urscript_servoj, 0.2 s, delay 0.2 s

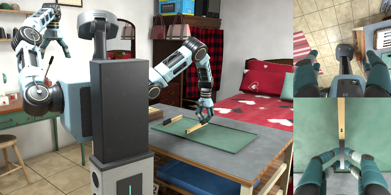R joints 23 136 -85 97 -38 47 108, 115 -662 59, 0 -1 -100, 97 23 0, 5, tips 19 -11 130, 19 11 131, -19 11 131, -19 -11 131. L joints 139 3 -111 42 -44 115 -49, 475 60 429, 0 0 -100, 0 -100 0, 112, tips 19 66 131, 19 -66 131, -19 -66 131, -19 66 131. Torso joints 615. Base. Camera -874 406 520, 81 -54 -23, -56 -83 0
servoj([0.4001, 2.3793, -1.4750, 1.6939, -0.6592, 0.8271, 1.8933]) # right
rq_move(243) # right
set_thumb([0.019, -0.011, 0.130]) # right
set_index([0.019, 0.011, 0.131]) # right
set_middle([-0.019, 0.011, 0.131]) # right
set_ring([-0.019, -0.011, 0.131]) # right
servoj([2.4225, 0.0441, -1.9338, 0.7339, -0.7645, 2.0066, -0.8576]) # left
rq_move(0) # left
set_thumb([0.019, 0.066, 0.131]) # left
set_index([0.019, -0.066, 0.131]) # left
set_middle([-0.019, -0.066, 0.131]) # left
set_ring([-0.019, 0.066, 0.131]) # left
set_torso([0.615])
set_base([0.000, 0.000, 0.0000])

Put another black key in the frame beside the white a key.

servoj([0.3980, 2.4402, -1.3831, 1.7056, -0.6706, 0.9178, 1.8471]) # right
rq_move(255) # right
set_thumb([0.019, 0.000, 0.125]) # right
set_index([0.019, -0.008, 0.122]) # right
set_middle([-0.019, -0.006, 0.123]) # right
set_ring([-0.019, 0.007, 0.122]) # right
servoj([2.4220, 0.0436, -1.9339, 0.7327, -0.7646, 2.0068, -0.8582]) # left
set_base([0.000, 0.000, 0.0003])
